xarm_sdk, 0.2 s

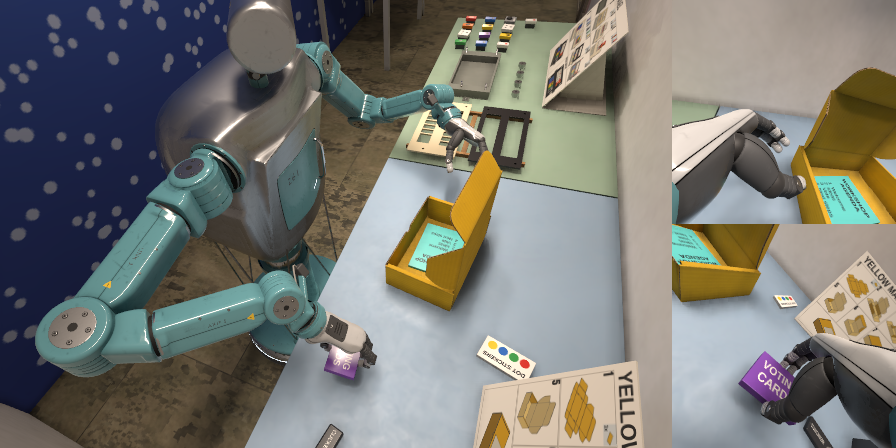R 398 -343 855, -10 -1 -99, 99 10 -10, 54, tips 15 12 124, 21 82 126, 4 82 126. L 517 180 915, 5 -85 -53, -100 -6 0, 50, tips 15 -14 124, 21 -79 126, 4 -79 125. Base. Camera 577 -598 1590, -33 57 -75, 91 39 -11
right.set_servo_cartesian([398.1, -342.5, 855.1, -174.2, 0.1, 95.9])
right.set_gripper_position(482)
right.move_thumb(15.0, 12.3, 124.4)
right.move_index(20.7, 81.6, 125.8)
right.move_middle(3.7, 81.9, 125.6)
left.set_servo_cartesian([517.2, 179.8, 914.8, 180.0, -58.3, -86.4])
left.set_gripper_position(441)
left.move_thumb(15.1, -14.5, 124.1)
left.move_index(21.4, -79.2, 125.6)
left.move_middle(3.9, -79.3, 125.2)
base.move(0.0, 0.0, 0.0)

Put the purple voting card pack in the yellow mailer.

right.set_servo_cartesian([409.4, -310.9, 871.3, -170.0, 0.4, 96.4])
right.set_gripper_position(350)
right.move_thumb(16.0, 33.2, 121.5)
right.move_index(20.3, 68.1, 124.5)
right.move_middle(4.0, 73.6, 124.3)
left.set_servo_cartesian([517.2, 179.9, 915.2, 180.0, -58.3, -86.5])
left.set_gripper_position(434)
left.move_thumb(15.2, -14.6, 124.1)
left.move_index(21.4, -78.6, 125.0)
left.move_middle(4.7, -79.7, 125.1)
base.move(-0.1, 0.0, 0.0)
